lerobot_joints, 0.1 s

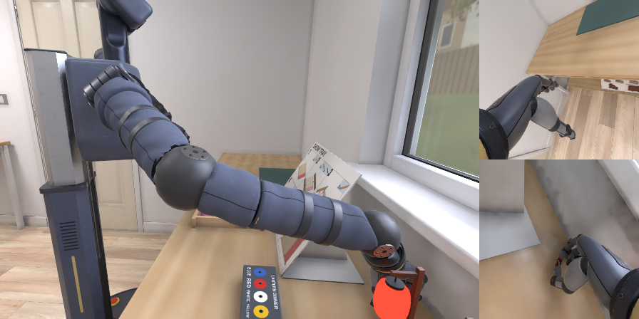R joints 41 62 -51 55 98 -40 -40, 575 -568 9, 2 -6 -100, 97 24 1, 10, tips 17 29 106, 18 63 107, 6 44 65, -10 41 59, -21 41 53. L joints 36 133 -80 138 29 -19 83, 264 496 164, 0 0 -100, -94 -35 0, 96, tips 15 12 123, 21 -106 124, 4 -106 126, -12 -107 122, -28 -104 103. Torso joints 673. Base. Camera 147 -855 408, 32 92 -24, 94 -33 2
{"right_j1.pos": 41.0, "right_j2.pos": 62.4, "right_j3.pos": -50.7, "right_j4.pos": 54.9, "right_j5.pos": 97.5, "right_j6.pos": -39.9, "right_j7.pos": -40.2, "right_grip.pos": 10, "right_thumb_x.pos": 17.4, "right_thumb_y.pos": 28.9, "right_thumb_z.pos": 105.9, "right_index_x.pos": 17.7, "right_index_y.pos": 63.5, "right_index_z.pos": 107.4, "right_middle_x.pos": 6.3, "right_middle_y.pos": 43.8, "right_middle_z.pos": 65.0, "right_ring_x.pos": -9.9, "right_ring_y.pos": 41.0, "right_ring_z.pos": 58.7, "right_little_x.pos": -21.5, "right_little_y.pos": 40.5, "right_little_z.pos": 52.9, "left_j1.pos": 36.1, "left_j2.pos": 132.9, "left_j3.pos": -80.3, "left_j4.pos": 137.6, "left_j5.pos": 29.4, "left_j6.pos": -18.8, "left_j7.pos": 83.2, "left_grip.pos": 100, "left_thumb_x.pos": 14.9, "left_thumb_y.pos": 12.4, "left_thumb_z.pos": 122.9, "left_index_x.pos": 20.8, "left_index_y.pos": -105.7, "left_index_z.pos": 124.2, "left_middle_x.pos": 3.8, "left_middle_y.pos": -106.2, "left_middle_z.pos": 125.8, "left_ring_x.pos": -12.2, "left_ring_y.pos": -107.1, "left_ring_z.pos": 121.6, "left_little_x.pos": -28.0, "left_little_y.pos": -103.8, "left_little_z.pos": 102.5, "t1.pos": 673.3, "forward.pos": 0.0, "left.pos": 0.0, "turn_left.pos": 0.0}

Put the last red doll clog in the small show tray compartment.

{"right_j1.pos": 41.2, "right_j2.pos": 63.0, "right_j3.pos": -50.7, "right_j4.pos": 55.8, "right_j5.pos": 97.2, "right_j6.pos": -40.2, "right_j7.pos": -39.3, "right_grip.pos": 7, "right_thumb_x.pos": 17.2, "right_thumb_y.pos": 30.0, "right_thumb_z.pos": 104.7, "right_index_x.pos": 17.7, "right_index_y.pos": 60.3, "right_index_z.pos": 105.9, "right_middle_x.pos": 6.3, "right_middle_y.pos": 44.8, "right_middle_z.pos": 64.4, "right_ring_x.pos": -9.9, "right_ring_y.pos": 41.8, "right_ring_z.pos": 57.9, "right_little_x.pos": -21.3, "right_little_y.pos": 40.9, "right_little_z.pos": 52.4, "left_j1.pos": 36.1, "left_j2.pos": 132.9, "left_j3.pos": -80.3, "left_j4.pos": 137.6, "left_j5.pos": 29.4, "left_j6.pos": -18.8, "left_j7.pos": 83.2, "left_grip.pos": 100, "left_thumb_x.pos": 14.9, "left_thumb_y.pos": 12.6, "left_thumb_z.pos": 123.3, "left_index_x.pos": 20.8, "left_index_y.pos": -105.7, "left_index_z.pos": 124.4, "left_middle_x.pos": 3.7, "left_middle_y.pos": -106.4, "left_middle_z.pos": 125.8, "left_ring_x.pos": -12.2, "left_ring_y.pos": -107.2, "left_ring_z.pos": 121.6, "left_little_x.pos": -28.0, "left_little_y.pos": -104.3, "left_little_z.pos": 102.5, "t1.pos": 673.3, "forward.pos": 0.0, "left.pos": 0.0, "turn_left.pos": 0.0}
